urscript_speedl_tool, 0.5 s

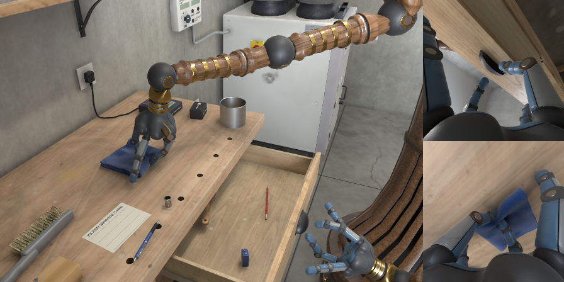R -205 640 946, -21 98 -2, -93 -19 32, 6, tips 0 -2 178, 117 0 176, 0 23 177, -121 0 174. L 300 799 778, -84 -37 40, -33 93 16, 41, tips 0 30 178, 144 0 160, 0 -30 179, -145 0 159. Camera 820, -1 52 86, 100 2 0

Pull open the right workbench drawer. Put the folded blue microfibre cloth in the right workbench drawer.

speedl(in_tool([0.000, 0.000, 0.000, 0.00, 0.00, 0.00]), a=5) # right
rq_move(255) # right
set_thumb([0.000, 0.000, 0.000]) # right
set_index([0.000, 0.000, 0.000]) # right
set_middle([0.000, 0.000, 0.000]) # right
set_ring([0.002, 0.000, 0.001]) # right
speedl(in_tool([0.002, 0.002, -0.063, 0.20, 0.00, 0.00]), a=5) # left
rq_move(203) # left
set_thumb([0.000, 0.000, 0.000]) # left
set_index([0.000, 0.000, 0.000]) # left
set_middle([0.000, 0.000, 0.000]) # left
set_ring([0.000, 0.000, 0.000]) # left
